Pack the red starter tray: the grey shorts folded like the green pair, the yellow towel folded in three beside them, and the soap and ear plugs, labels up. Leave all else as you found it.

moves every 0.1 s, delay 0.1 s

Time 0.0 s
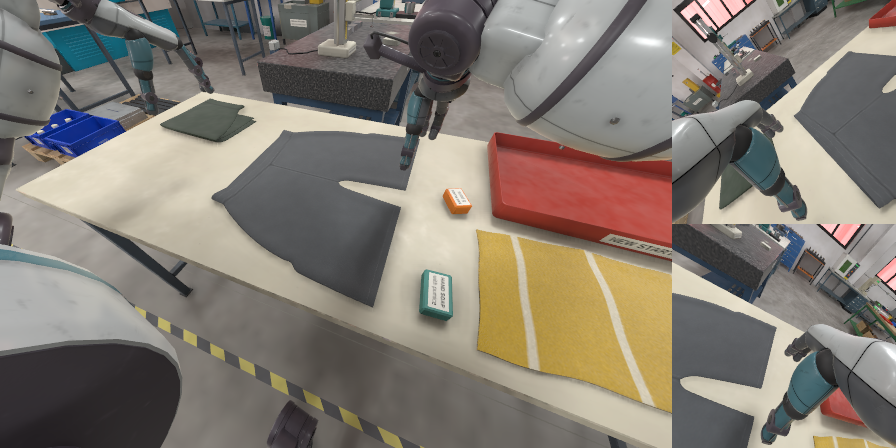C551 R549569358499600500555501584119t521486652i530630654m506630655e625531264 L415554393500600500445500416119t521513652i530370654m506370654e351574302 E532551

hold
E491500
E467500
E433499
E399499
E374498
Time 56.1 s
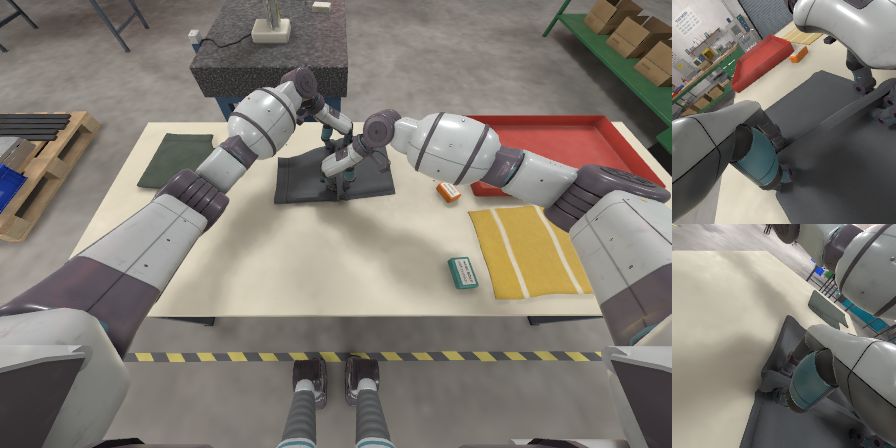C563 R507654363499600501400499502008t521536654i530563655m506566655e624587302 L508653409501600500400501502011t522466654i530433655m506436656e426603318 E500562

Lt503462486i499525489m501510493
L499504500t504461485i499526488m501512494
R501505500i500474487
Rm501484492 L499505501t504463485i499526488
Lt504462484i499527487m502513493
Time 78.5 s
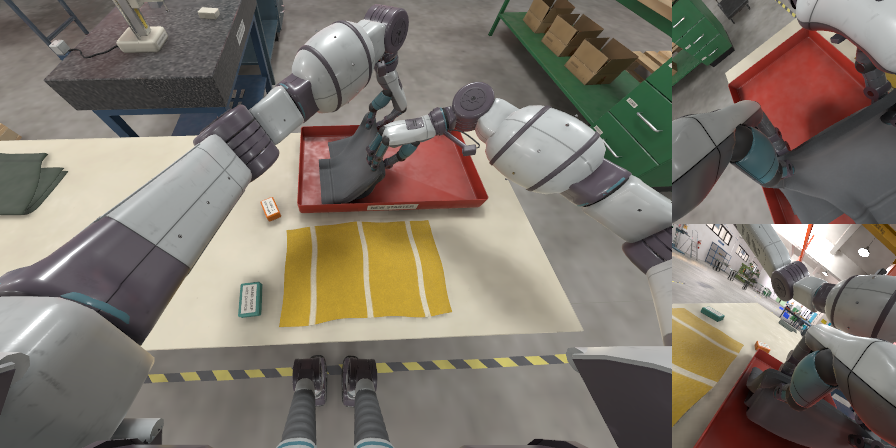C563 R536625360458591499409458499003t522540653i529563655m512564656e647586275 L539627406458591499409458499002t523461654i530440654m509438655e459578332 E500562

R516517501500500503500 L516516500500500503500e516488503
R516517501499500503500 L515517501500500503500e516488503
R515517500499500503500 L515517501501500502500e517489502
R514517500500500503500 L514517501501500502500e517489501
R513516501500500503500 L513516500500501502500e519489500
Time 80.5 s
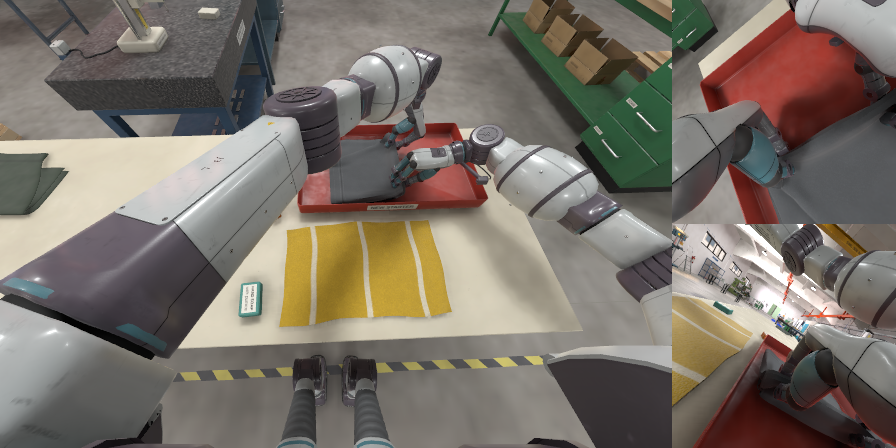C563 R555646360447585499415447499003t522540653i529563655m512564656e648594265 L558648406447585500415447498002t523462654i530440654m509439655e492566328 E500562

R502500500t502525491i500490495m495497496 L502501500t501475491i499509495m498502496
R503501500t500501499i500512500m498516500 L503501500t499497498i500484502m498483501
R503501500t500488500i500523500m502524499 L503500500t498511500i500475501m498477500
R502501500t500485500i500522500m501522499 L504500500t499515500i500476500m498480499
R502500500t500483501i500518499 L503500500t499515501i500481498m499485499
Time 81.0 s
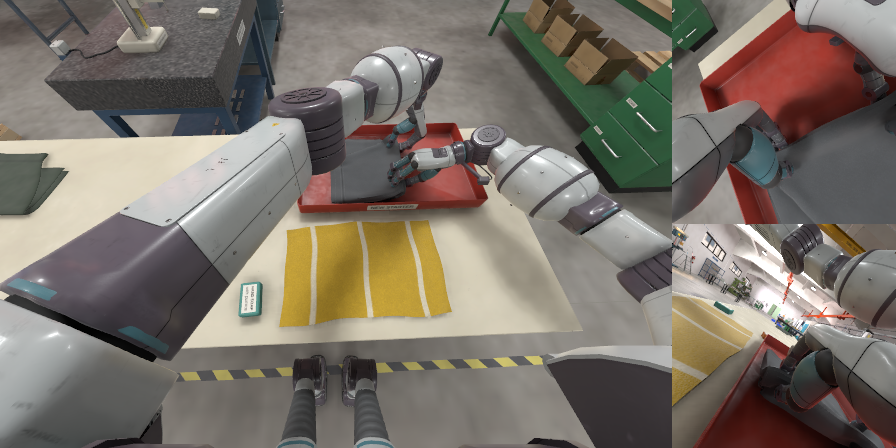C563 R557646360447585499415447499023t521536653i530578655m506581655e648594265 L559648406447585500415447498022t522464653i530422656m507421655e494566327 E500562

R503501500t500494500i500507499m500505500 L502501500t500505500i500493499m499493500
R503501500t500499500i500501499 L502501500i500499500m500497501
R502501500t500502500i500499500m500499500 L502501500
R502500500t500502500 L503500500
R503500500 L503500500i500501500
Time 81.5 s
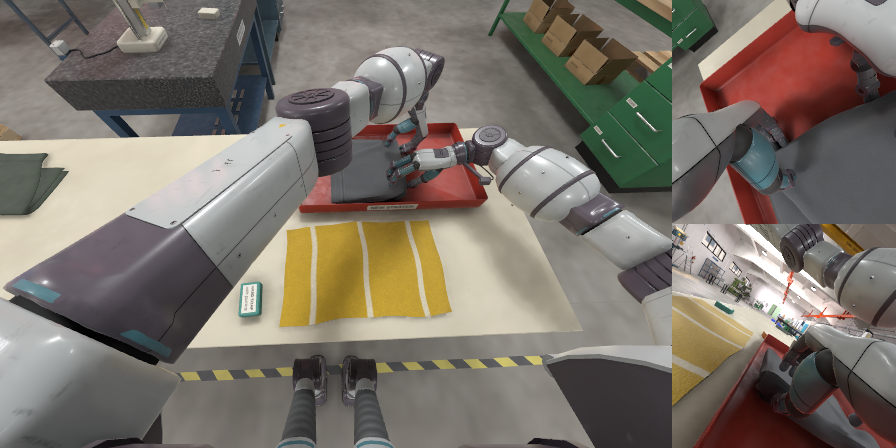C563 R558646360447585500415447499042t521527653i530589654m506589654e648594264 L560648406447585499415447498041t521473653i530411655m506411655e497566326 E500562

R503501500 L503500500
R504501500500500499500 L504501500500500498500
R506500501500500497500 L506500501500500496500
R508499501500500496500 L507500501500500494500
R509499500500499496500 L508500501500500493500
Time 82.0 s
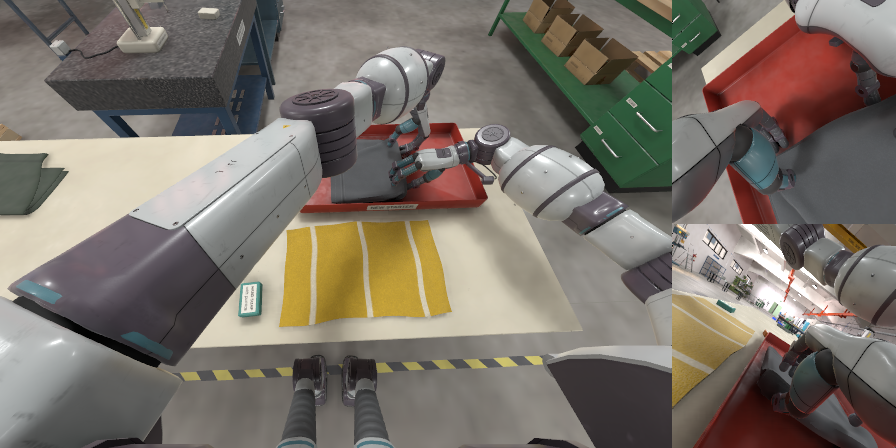C563 R560647361449586500414449499041t521527653i530589654m506588654e649594264 L563649406450587499413450498041t521473653i530412655m506411655e499566325 E500562

R509500500500500496500 L508500500500500493500
R510500501500500495500 L510499500500501492500
R511499501500500495500 L510499500500501492500
R511499500500500495500 L509499500500500492500
R510499500500500495500e506490501 L509499500500500492500
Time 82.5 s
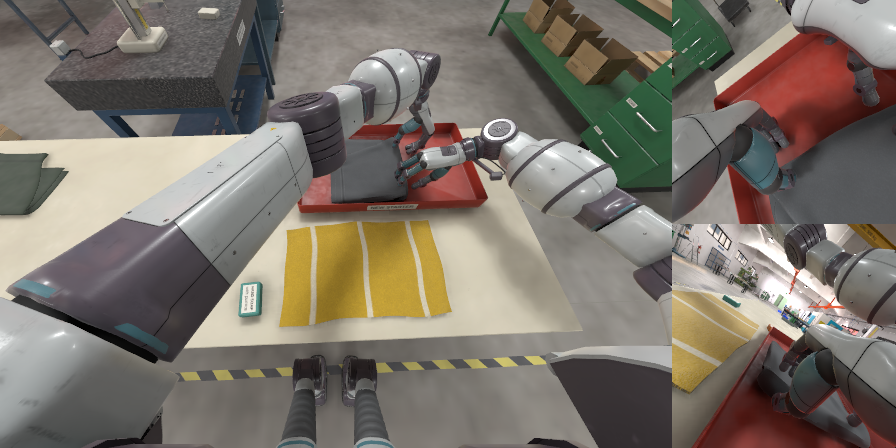C563 R566646361456590499410456499041t521528653i530589654m506588654e651590264 L568648406462593500407462499041t521473653i530412655m506411655e494568327 E500562

R509498500500500495500 L509498501500500492500e486502504
R509496501500500495500 L508498501500500492500e488500505
R509497501500500496500 L508497501501500493500e489500503
R508497501500500496500 L508498500500500493500e491503502
R507498500500500497500 L507497500500500494500e493503501
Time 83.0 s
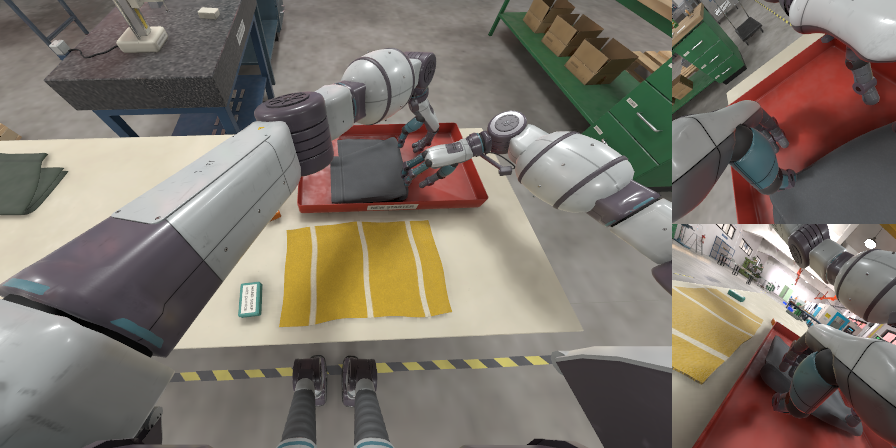C563 R571645361463593499407463499041t521528653i530589654m506588654e653586264 L573647406474597500403474499041t521473653i530412655m506411655e488569329 E500562

R504499500500500498500 L503498501500500496500
hold
R500500500 L500501499
hold
hold
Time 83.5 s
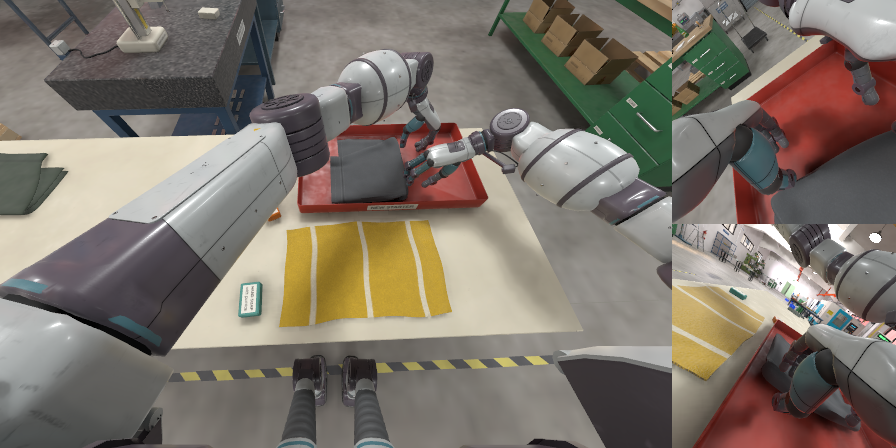C563 R572645361466594499406466499041t521528653i530589654m506588654e654584264 L575647406479598500402479499041t521473653i530412655m506411655e486570329 E500562

hold
R502494499500500499500t500496500i500504500m500504500 L501495500t500503500i500496500m500496500
R503488499500500498500t500493500i500507500m500508500 L502489499500500499500t500507500i500493500m500493500e495492504
R503483500500500498500t500493500m500507500 L502483499i500493500e491488506
R502482499500500498500 L501482499500500498500e489489506
R501483498500500497500 L501483499e489493505
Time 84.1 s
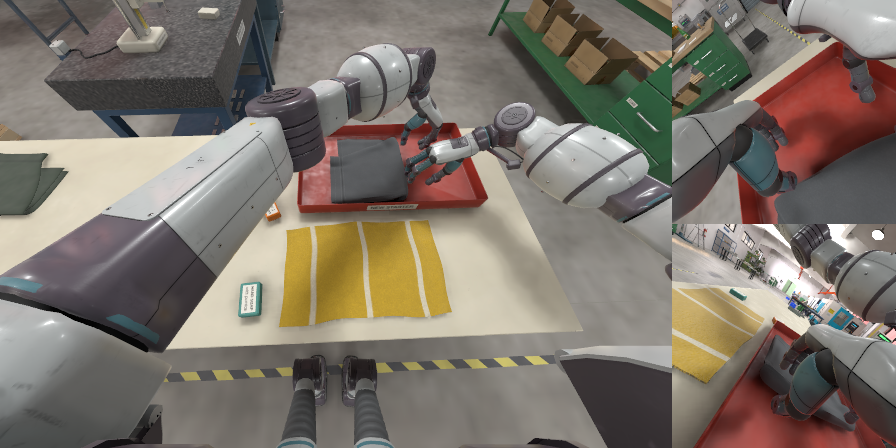C563 R573641361467595499405467499052t521522653i530595654m506595654e655582264 L576643406480598500402480499052t521478653i530406655m506405655e484567331 E500562

R500483497500500497500 L499483498500501498500e487495505
R496485495500500497500 L496485495500501498500e480497506
R491485493500500497500 L490485493500500498500
R482487487500500497500 L482486488499500498500
R475487483500500497500 L475486484499500497500
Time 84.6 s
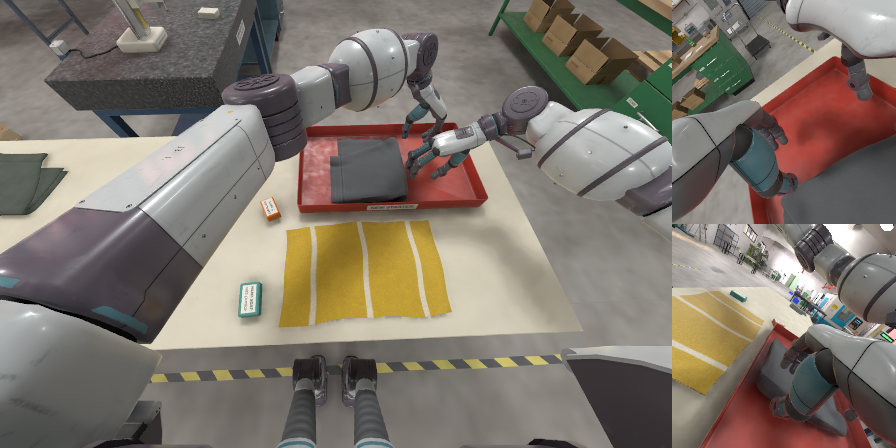C563 R572632358473596499404473499055t521520653i530596654m506596654e657577263 L574634404483599501401483500055t521479653i530404655m506404655e474564334 E500562

R470488480500500497500 L468488481
R466490478500500497500 L465490478499500498500
R465494477500501497500e501496501 L464494478499500497500e445503499
R466497476500500497500e500497503 L465497479
R467499476500500497500 L465499479499501498500e452509493
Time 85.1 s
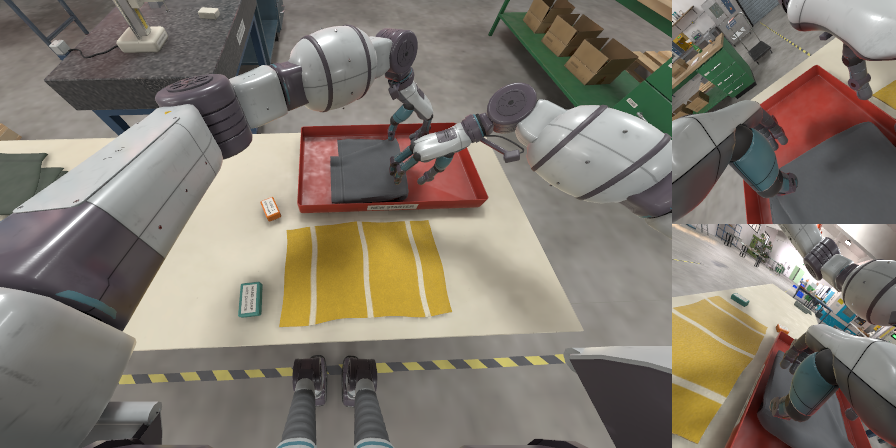C563 R557627349479598499402479500055t521520653i530596654m506596654e658575263 L559628395487599501401487500055t521480653i530404655m506404655e447566337 E500562

R467500477500500497500 L465501479499501498500e455515490
R466500477500500497500 L464501480499500497500e455513488
R465500476501500497500 L463500480
R465502475500500497500 L463501479499500498500
R465502476500501497500 L464502479499501498500
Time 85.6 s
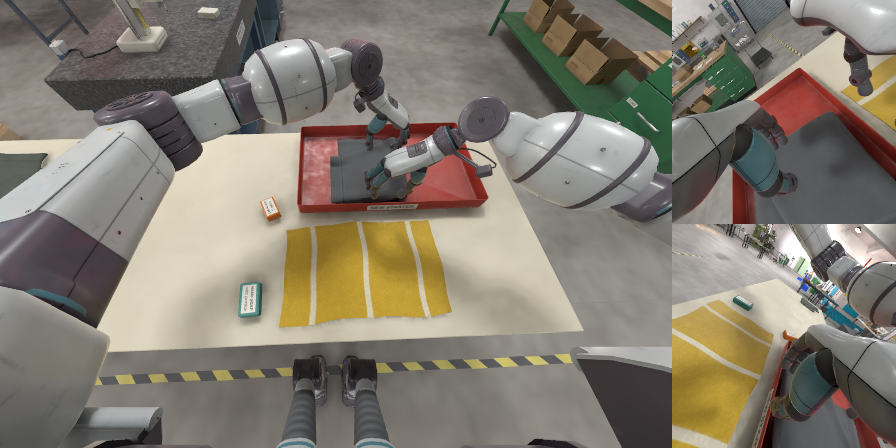C563 R539627337485599500401485500055t521520653i530596654m506596654e656576267 L540628384491600501400491500055t521480653i530404655m506404655e422571332 E500562

R465503476500501497500 L464503479498501498500
R466502477500500497500 L464502480498500498500e460503483
R467503477500500497500 L464504481499500498500e461501482
R467504477501500497500 L465504482500500498500
R468504478501500498500 L467504482499501498500
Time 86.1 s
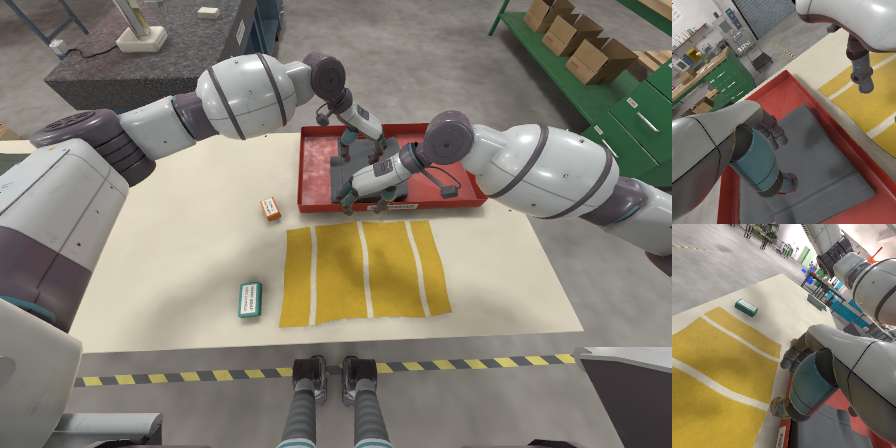C563 R521628325491600500400491501055t521520653i530596654m506596654e650581274 L522629374495600501400495501055t521480653i530404655m506404655e400573324 E500562

R470505479500500498500 L469504482499501498500
R473505481500500497500e482511516 L471504484499500498500
R474506482500500497500e481510516 L473504486
R476505483500500498500 L475505487499500499500
R478506484500500498500 L477505488499501498500
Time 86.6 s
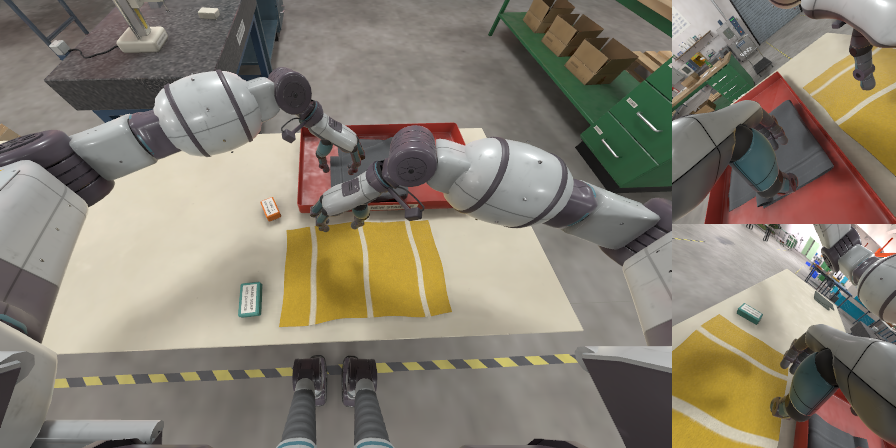C563 R506631315496600500400496501055t521520653i530596654m506596654e640588283 L506631366498600501400498501055t521480653i530404655m506404655e384575314 E500562

R482504487500500498500 L480504490
R484504489500500498500 L483503491500500499500
R491502494 L491502495
R497501498
hold
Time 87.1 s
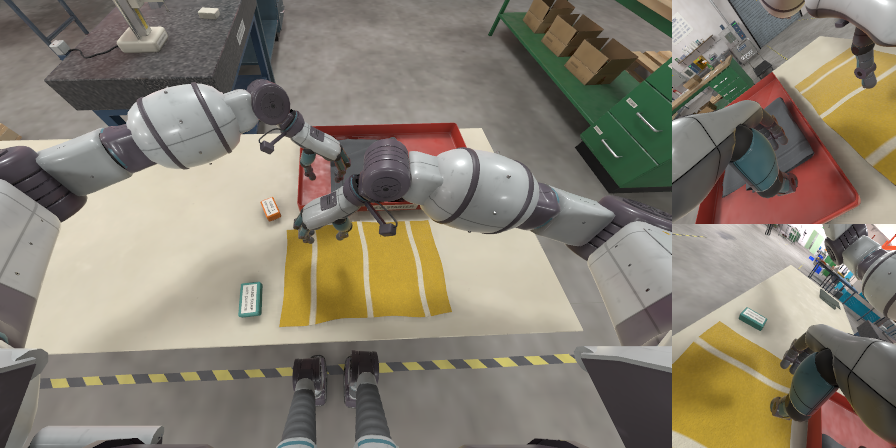C563 R497633309499600500400499501055t521520653i530596654m506596654e633593288 L496633361501600501400501502055t521480653i530404655m506404655e375576306 E500562

hold
R500500500 L500500500
hold
B496499501
B485498502
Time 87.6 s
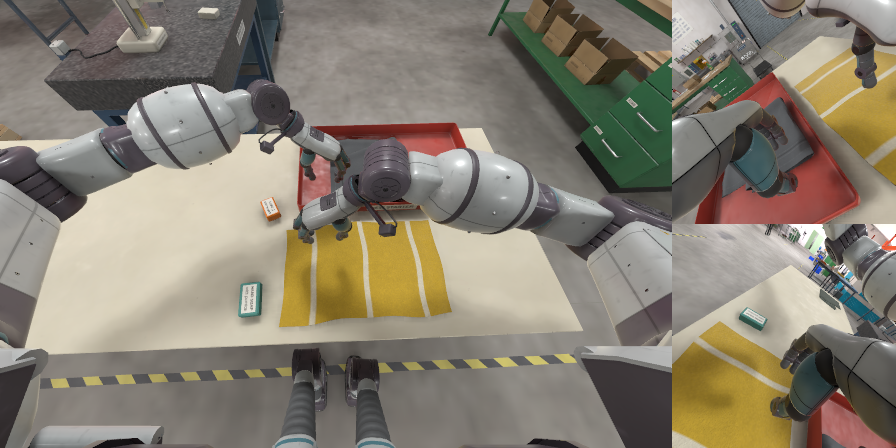C563 R497633309499600500400499501055t521520653i530596654m506596654e633593288 L496633361501600500400501502055t521480653i530404655m506404655e375576306 E500562

B470496504
B455495506
B445493508
B440492509
L500499499500500500500 B443493508
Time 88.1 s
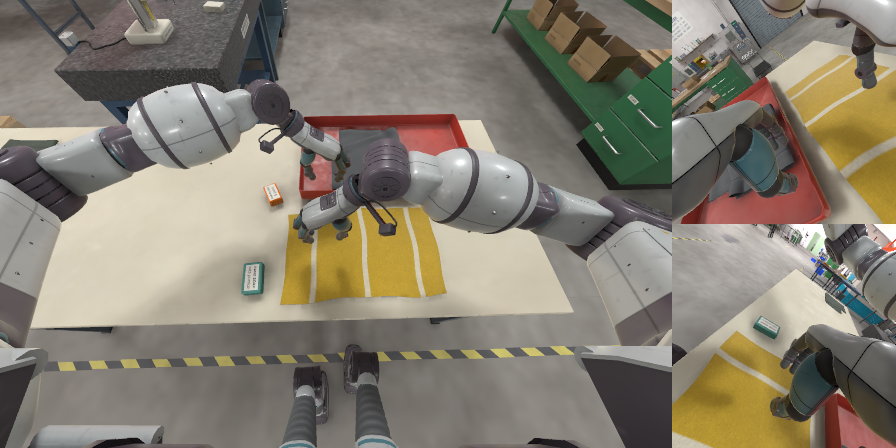C563 R497633309499600499400499501055t521520653i530596654m506596654e633593288 L496633361501600500400501502055t521480653i530404655m506404655e375576306 E500562

B451494507
B463495505
B478497504
hold
hold
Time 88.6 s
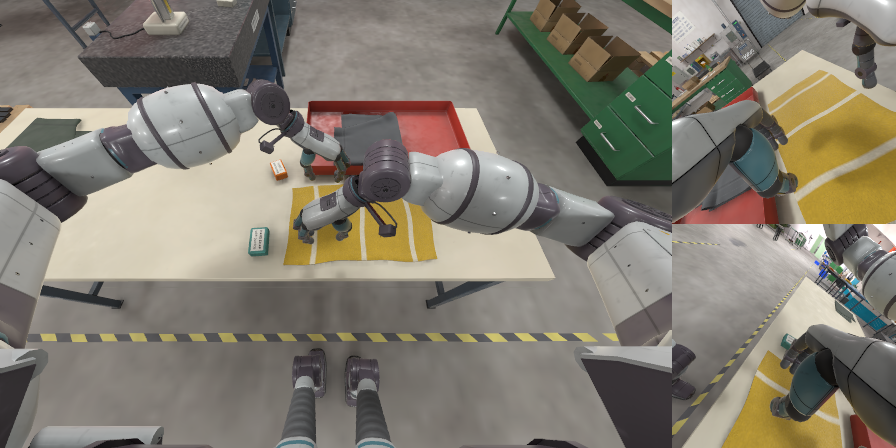C562 R497633309499600500400499501055t521520653i530596654m506596654e632594289 L496633362501600501400501502055t521480653i530404655m506404655e375576308 E500562

hold
hold
hold
hold
hold
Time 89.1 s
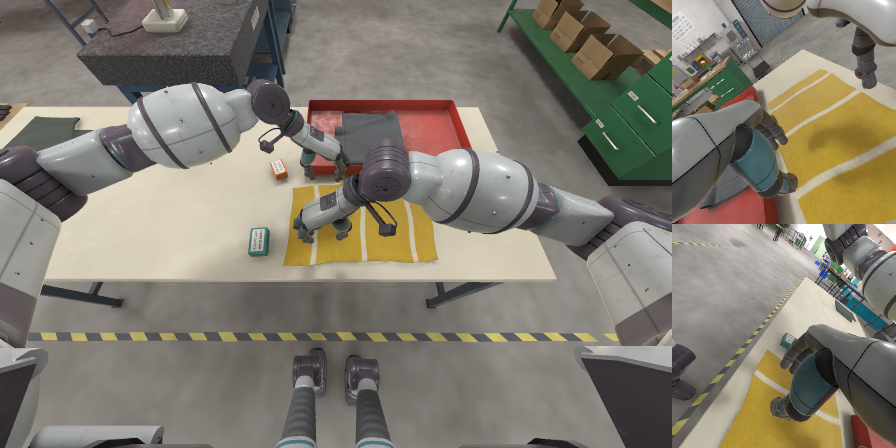C563 R497633309499600500400499501055t521520653i530596654m506596654e633593288 L496633361501600500400501502055t521480653i530404655m506404655e375576306 E500562

hold
hold
hold
R502503499 L503503499
R504508499 L505507499
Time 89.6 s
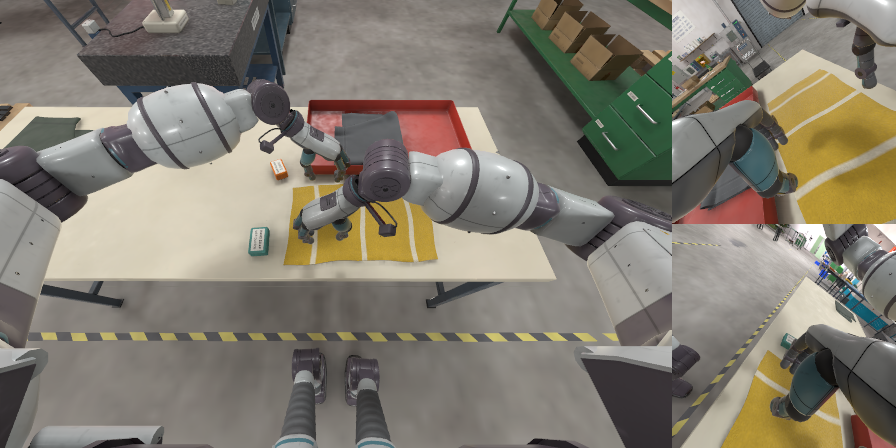C563 R497633309499600500400499501055t521520653i530596654m506596654e633593288 L496633361501600500400501502055t521480653i530404655m506404655e375576306 E500562

R506513500 L507512499
R506515501 L508513500
R506517501 L508516500
R505519500500501500500 L507518499
R504520499 L506519499
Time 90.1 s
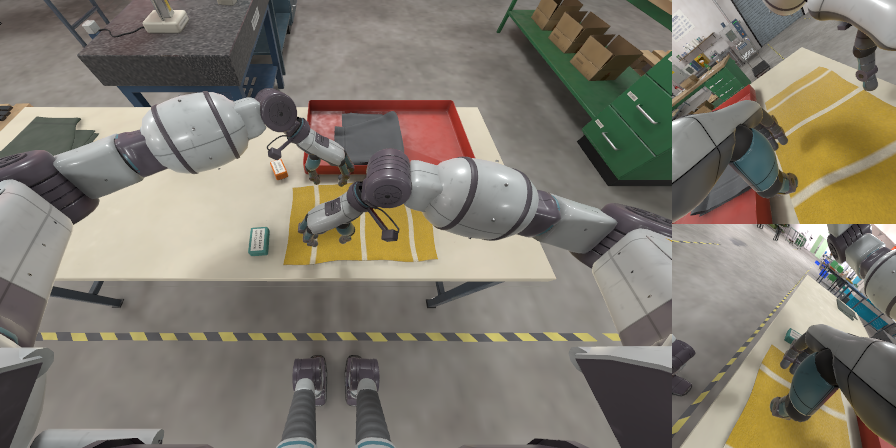C563 R499639309499600500400499501055t521520653i530596654m506596654e635595284 L500639361500600500400501502055t521480653i530404655m506404655e378579307 E500562

R502520500 L504519499
R501519500 L502518499500500499500
R501517500 L501517499
R500514500 L501514500e501503499
R501511500 L500511500
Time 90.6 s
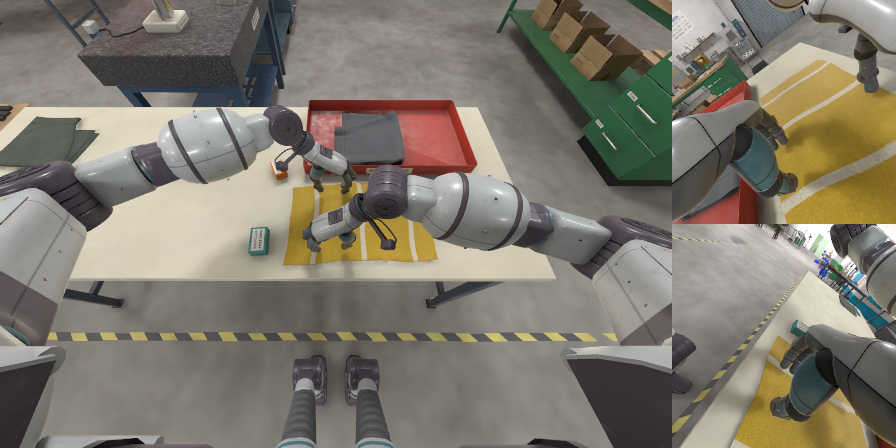C563 R501649309499600500400499502055t521520653i530596654m506596654e635598280 L502648361501600500400501502055t521480653i530404655m506404655e380584306 E500562

R500506500 L500505500
R500502500
hold
L500500500
L500501500
R500501500 L500502500
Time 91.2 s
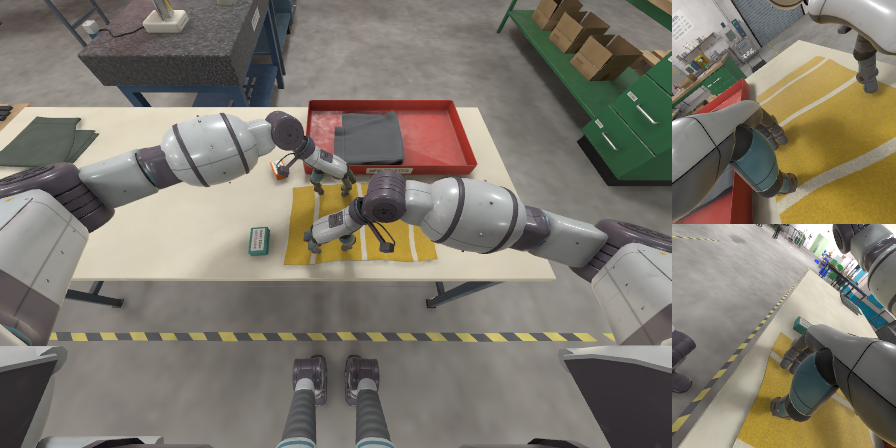C563 R501652309499600500400499502055t521520653i530596654m506596654e635599279 L502651361501600500400501502055t521480653i530404655m506404655e381584307 E500562

R500502500 L500503500
R500503500 L500503500
R500503500 L500503500
R500503500 L500503500
R500503500 L500503500
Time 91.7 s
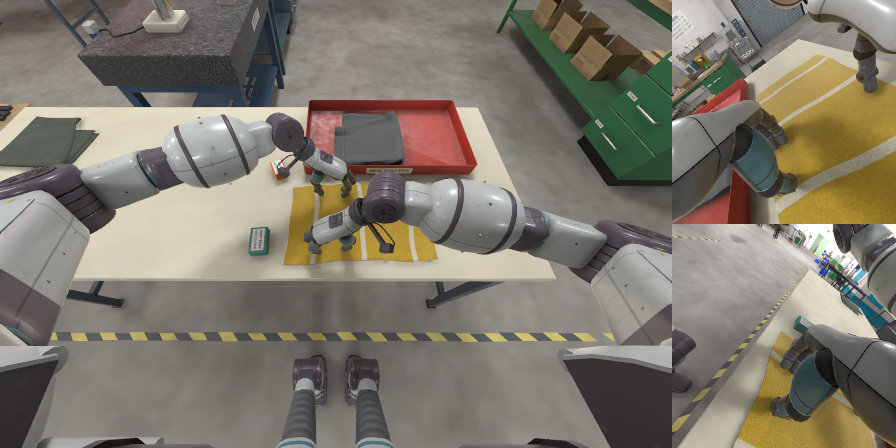C563 R501653309499600500400499502055t521520653i530596654m506596654e635600279 L502653361501600500400501502055t521480653i530404655m506404655e381585306 E500562

R500504500 L500503500
R500504500 L500503500
R500504500
hold
R500503500i500501501 L500504500m500499500
Rm500501501
L500503500t501500501
hold
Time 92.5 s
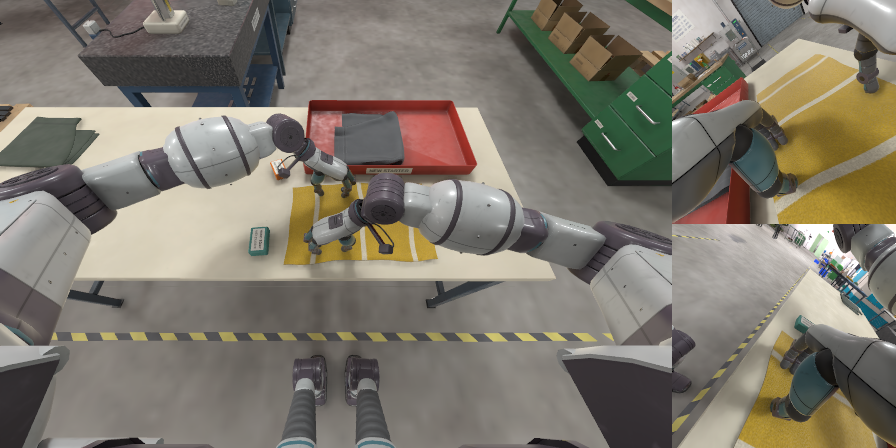C563 R501654309499600500400499502055t521520653i530595655m506595654e635600279 L502653361501600500400501502055t521480653i530405655m506405654e381585307 E500562

hold
Rt500504500i500496500m500497500 Lt500497500i500503500m500503500
Rt500505500i500494500m500495500 Lt500494500i500505500m500505500
R501503500
Rt501505500i500494499m500495500 Li500505500m500505500
Ri500493499m500496500 L500503500t500495499i500505500m500505500
Rt501504500i500494500m500496500 Lt500494499i500505500
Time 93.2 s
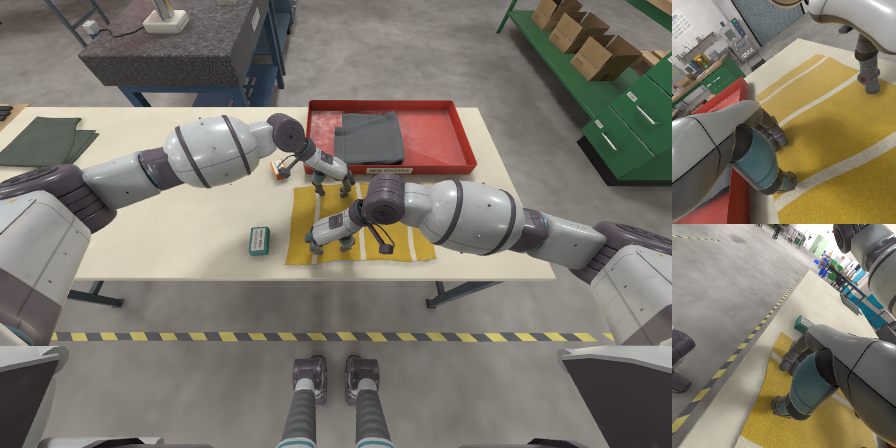C563 R501654309499600500400499502046t521523653i530590655m506590654e635600279 L502653361501600500400501502047t521477654i530409655m506409654e381585307 E500562

Rt500504500m500496500 Li500505500m500505500
Rt500505500i500496500m500496500 Lt500496500i500505500m500505500
Rt500505500i500494500m500496501 Lt500497500i500505500
Rt500505500i500494500m500496501 Lt500496500i500505500m500505500
Rt501505500i500495500m500496500 Lt500496500i500506500m500505500
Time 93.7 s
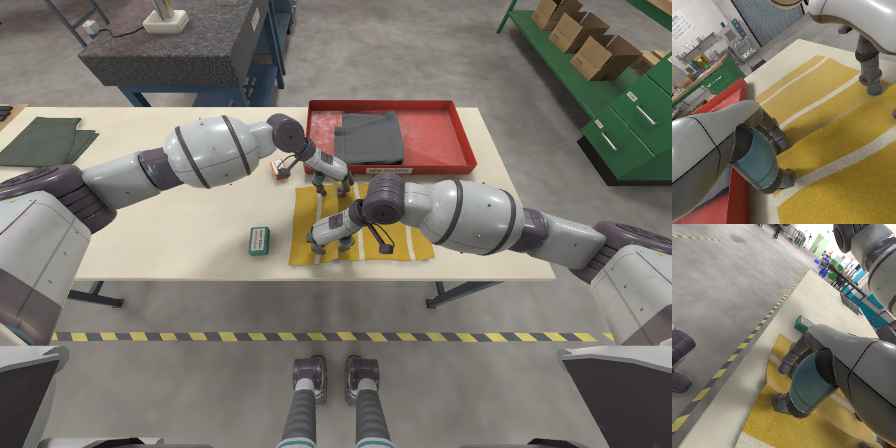C563 R501654309499600500400499502035t521528653i530582655m506584654e635600279 L502653361501600500400501502035t521471653i530416655m506417654e381585307 E500562

Rt501505500i500494500m500495500 Lt500496500i500506500
Rt501506500i500494500m500495500 Lt500495500i500506500m500505500
Rt500506500i500494500m500495500 Lt500495500i500506500m500505500
Rt500506500i500493500m500495500 Lt500495500i500506500
Rt500506500i500493500m500495500 L499504501t500495500i500507499m500505500
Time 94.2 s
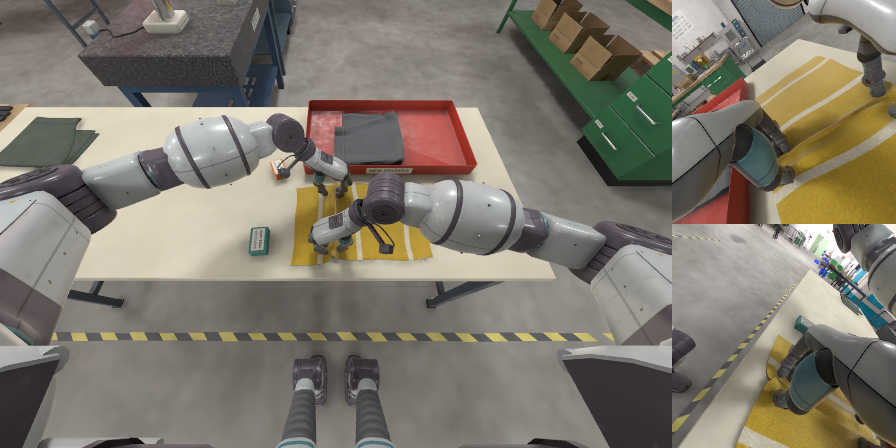C563 R501654309499600500400499502022t521534654i530575655m506577654e635600279 L502653361501600500400501502023t521467653i530424655m506423654e381585307 E500562

Rt500506499i500493499m500495500 Lt500495500i500507499m500505500
R500503501t501506500i500492499m500495500 Lt500494500i500506500m500505500
Rt501506500i500493499m500495500 L500503500t500494500i500505500m500505500
Ri500493499m500495500 Lt500494500i500506500m500505500
R501503500t500502500m500495500 Lt500494500i500507499m500505500
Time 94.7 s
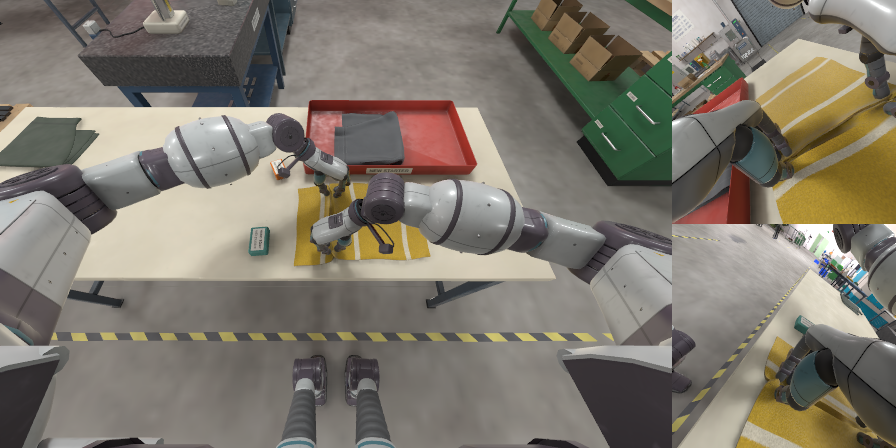C563 R501654309499600500400499502008t521540654i530566655m506570654e635600279 L502653361501600500400501502009t521461654i530432655m506430654e381585307 E500562

Ri500498499m500495500 Lt500494500i500507499m500505500
Rm500495500 Lt500493500m500505500
Rt501504499i500497499m500497500 Lt500496499i500503499m500501500
Rt502518495i499488496m500496497 Lt502481494i499513495m501506497
Rt504532488i499478491m501492494 L499504501t503467487i499522491m501511495
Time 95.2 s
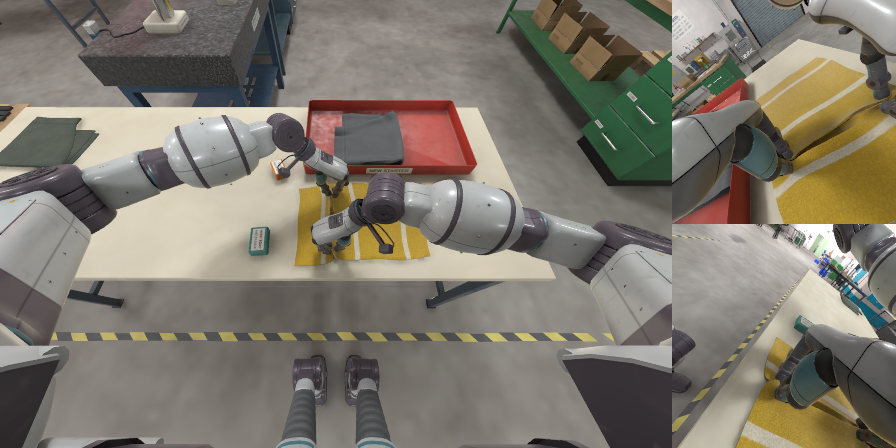C563 R501654309499600500400499502005t521540654i530566655m506564655e635600279 L502653361501600500400501502001t521457655i530436655m506436655e381585307 E500562

Rt505542482i498472487m501488493 L499503501t505457481i498527487m501514493
Rt506541482 Lt505458481
hold
R500504500i498473487m501488494 Lt505458481m501509495
Rt506541482
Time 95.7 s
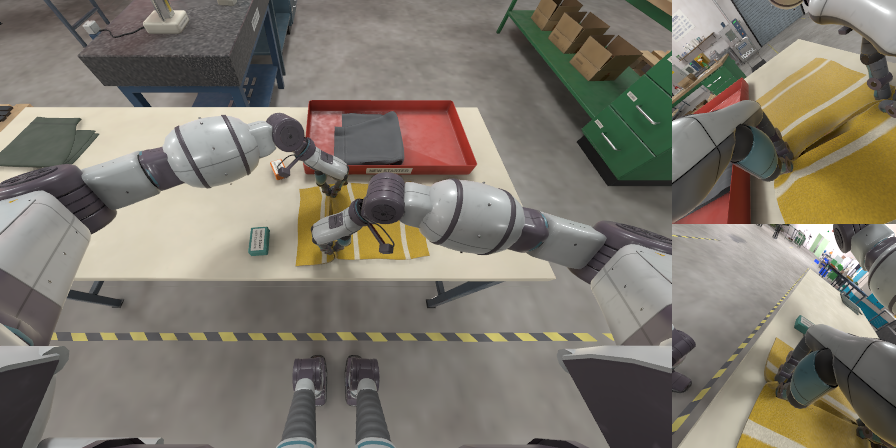C563 R501654309499600500400499502000t520543653i530562655m506563654e635600279 L502653361501600500400501502000t522455654i530439654m506443652e381585307 E500562

R500503500
Rm502487494
hold
hold
Rm499487493
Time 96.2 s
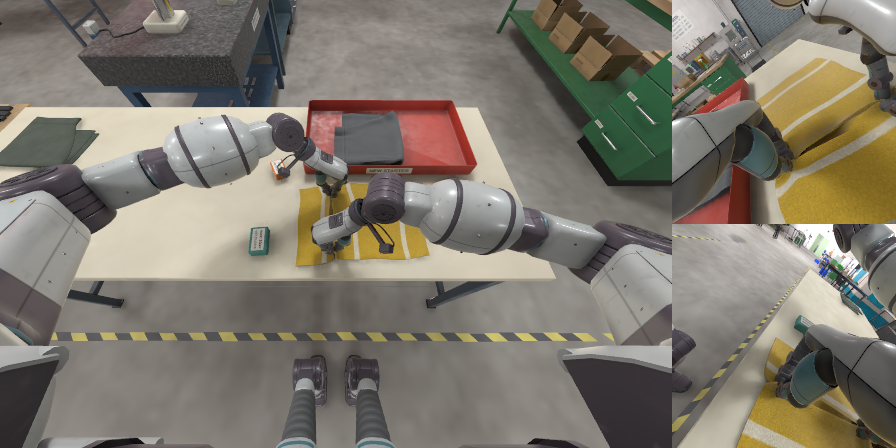C563 R501654309499600500400499502000t520543654i530561655m508563654e635600279 L502653361501600500400501502000t522454654i530439655m505445651e381585307 E500562

hold
R500503500
Rt507542482
hold
hold
Rt507542481m503487493
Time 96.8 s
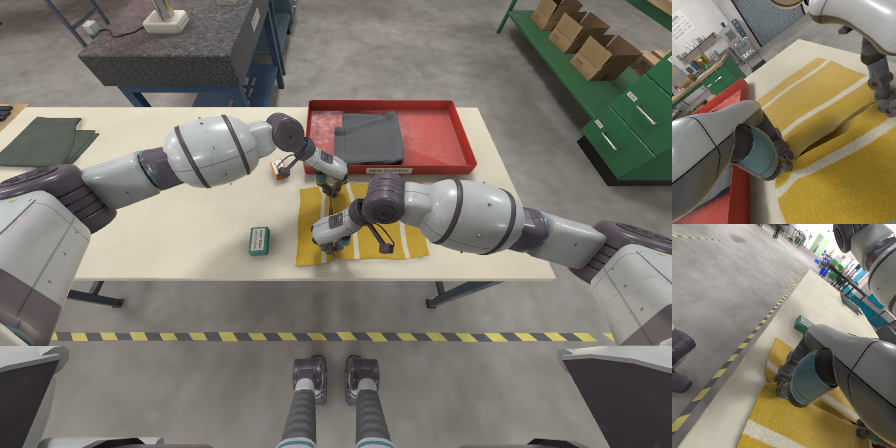C563 R501654309499600500400499502000t519543654i530562655m504562654e635600279 L502653361501600500400501502000t522454654i530438655m505445651e381585307 E500562

hold
hold
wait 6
R500498500 L500498500
R501493500 L501494500
R501489500 L501489501
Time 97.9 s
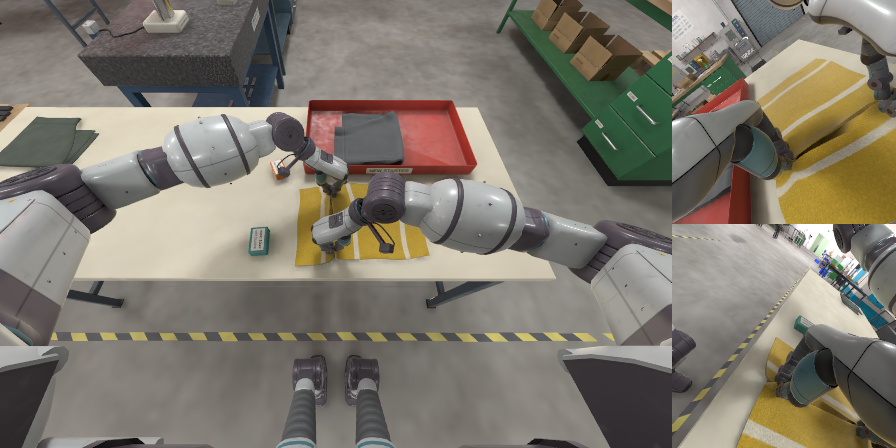C563 R501653309499600500400499502000t520544654i530562655m505562655e635600279 L502652361501600500400501502000t520447652i530440654m505445651e381585307 E500562

R501486499 L501486500
R501484500 L502483500
R501483500 L502483500500501500500
R501481500 L502482500
R501480500 L502481500
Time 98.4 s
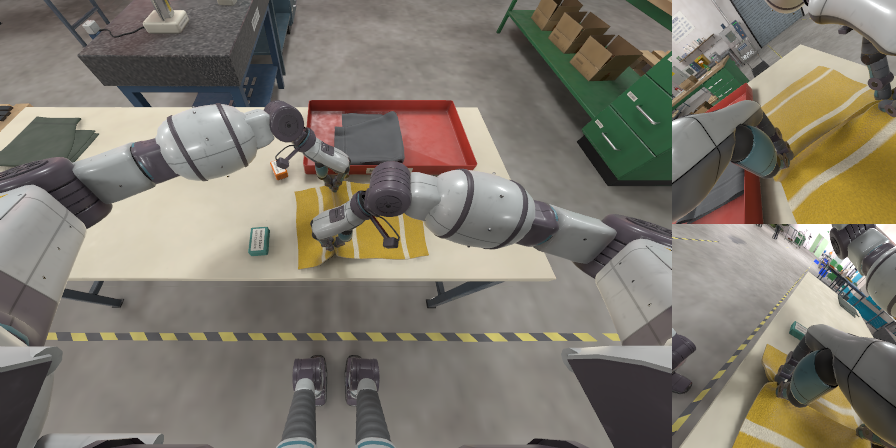C563 R501645309499600500400499502000t520544654i530562655m505562655e636597281 L503644361501600500400501503000t519446652i531440654m505444652e381582308 E500562

R501478501 L503479500
R501477500 L503477500e500488506
R501476500 L503476500
R502475500500501500500 L502474501
R501474500 L503474500
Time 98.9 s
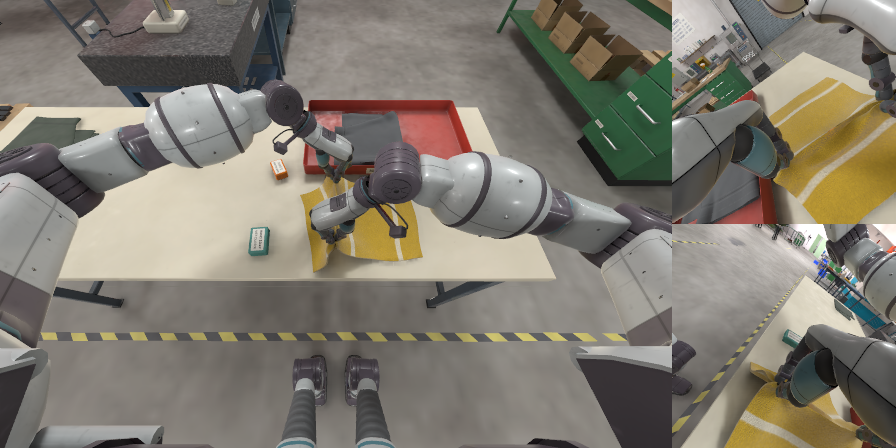C563 R502633309499600500400499502000t520544654i530562655m505562655e637593284 L504632361501600500400501503000t519446652i531440654m505444652e380577310 E500562

R501472500 L503472501
R501471501 L504472501
R502470501 L504471501500500501500e502485508
R502469501e500483512 L504469501e502483509
R501469501e499482512 L504469501e503484508
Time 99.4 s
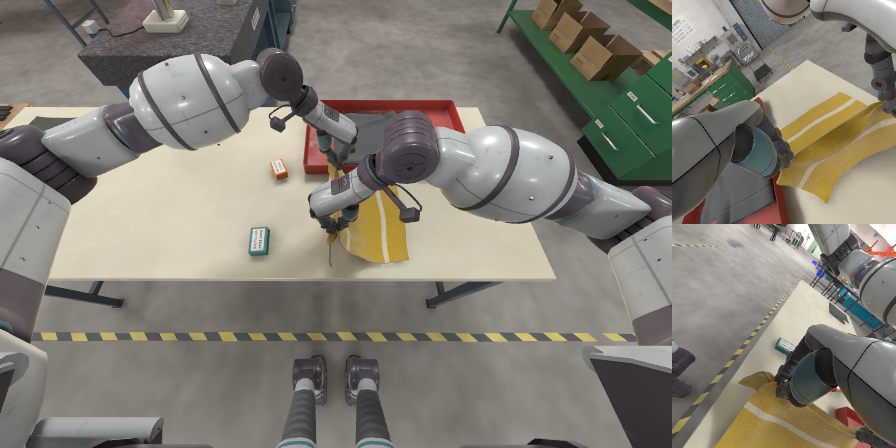C563 R503618309499600500400499503000t520544654i530562655m505563655e637587288 L506617361501600500400501503000t519446652i531440654m505444652e381571313 E500562

R501468501 L503469502e503486507
R501467501 L503467503e503485507
R500467502 L502468502e503485507
R500466502 L501466502
R500465502 L500465503
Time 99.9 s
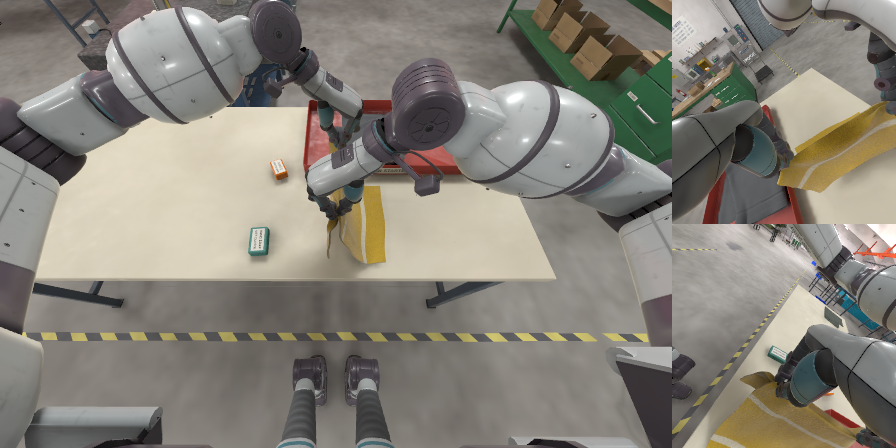C563 R503601310499600500400499503000t520544654i530562655m505563655e637578294 L508600362501600500400501503000t519446652i531440654m505444652e382563316 E500562

R500464503 L500464503
R500464504 L500464504
R500464505 L500464505e505480507
R500466505 L500466506
R500468507 L500468508
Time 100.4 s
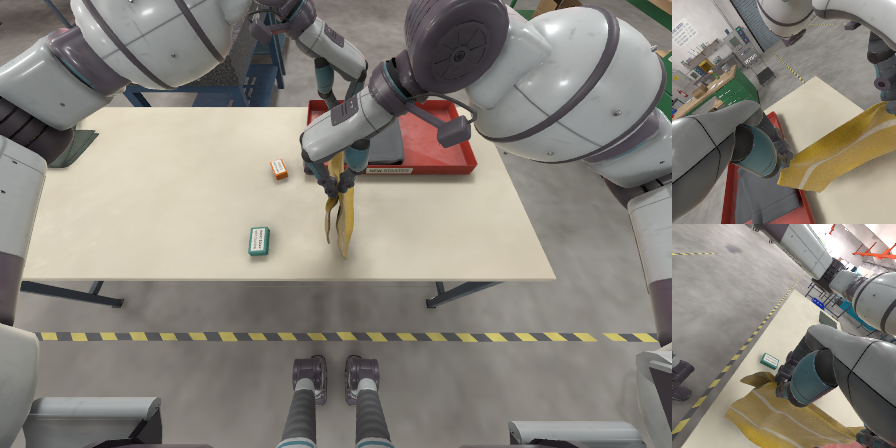C563 R503582312499600500400499503000t520544654i530562655m505563655e635569300 L508582364501600500400501503000t519446652i531440654m505444652e384555319 E500562

R500473509 L500473510
R499475513 L500475514
R498477520500500499500 L499478520500501501500
R497480526 L498480527
R497485529 L498486530e513488509
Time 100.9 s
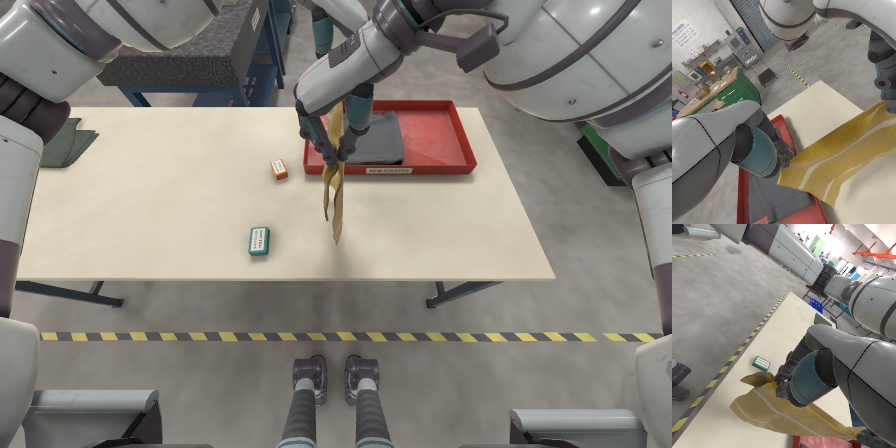C563 R503569320499600500400499503000t520544654i530562655m505563655e631562306 L507568371500600500400500504000t519446652i531440654m505444652e388548323 E500562

R497492530 L497493530
R498496529 L497496529
R498499526 L498499527
R498500525e495497505 L498500526
R498500525 L499500525
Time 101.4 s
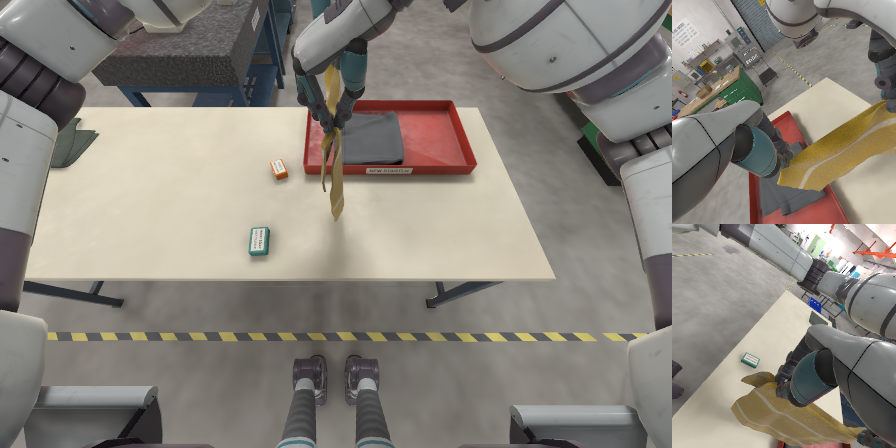C563 R502566334500600500400500503000t520544654i530562655m505563655e626560310 L507565386500600500400500504000t519446652i531440654m505444652e395545327 E500562

R498500524 L498500524
R498500523 L498500524e511493506
R498500522 L498500523e512494506
R498500521 L498499522e512495506
R498500520 L499501520
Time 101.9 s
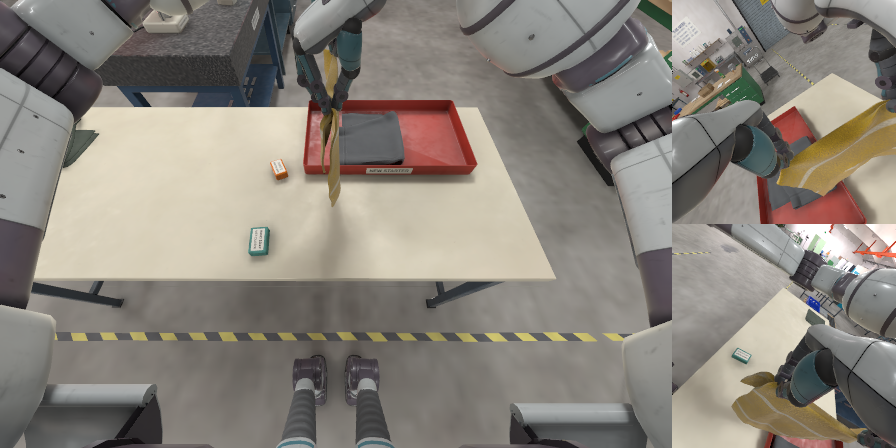C563 R502566346500600500400500503000t520544654i530562655m505563655e623559313 L506565398500600500400500504000t519446652i531440654m505444652e402543330 E500562

R499500519 L499501519501500501500
R499499518 L499500518
R499499516 L499499516
R499500514 L499500515
R499500512 L499499512
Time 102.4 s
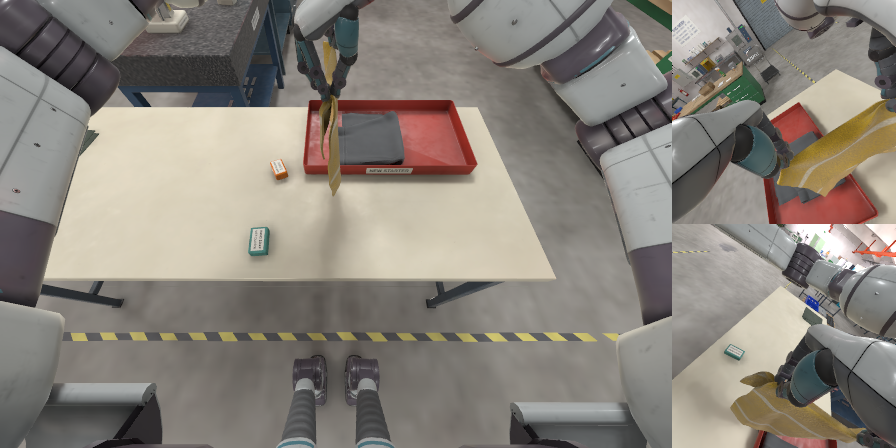C563 R501566356500600500400500503000t520544654i530562655m505563655e619559316 L505565407500600500400500504000t519446652i531440654m505444652e408542333 E500562

R499500507 L500500507
L500500503
hold
hold
R500500500
